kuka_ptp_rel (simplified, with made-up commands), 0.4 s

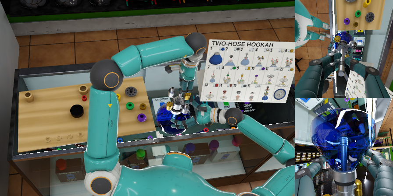R joints 62 56 -52 117 102 -36 -118, 408 32 87, 8 91 -42, -100 8 -2, 90, tips 0 -52 147, 12 61 148, -12 48 147. L joints 148 43 -114 83 -35 84 73, 413 45 272, 1 0 -100, 94 35 1, 5, tips 0 10 144, 12 -13 146, -12 -10 146. Torso joints 486. Base. Camera -257 95 1190, 54 6 -84, 22 -97 7

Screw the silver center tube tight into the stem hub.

R: PTP_REL {A1 -0.11, A2 -0.09, A3 -0.04, A4 -0.13, A5 0.08, A6 -0.02, A7 -0.14}
R: GRIP(75.2)
L: PTP_REL {A1 -2.52, A2 0.70, A3 4.13, A4 -0.10, A5 -2.74, A6 1.39, A7 -18.93}
L: GRIP(0.0)
L: SET_thumb({thumb_x 0.0, thumb_y 0.9, thumb_z 0.5})
L: SET_index({index_x 0.0, index_y 1.6, index_z -0.4})
L: SET_middle({middle_x 0.0, middle_y 0.2, middle_z 1.0})
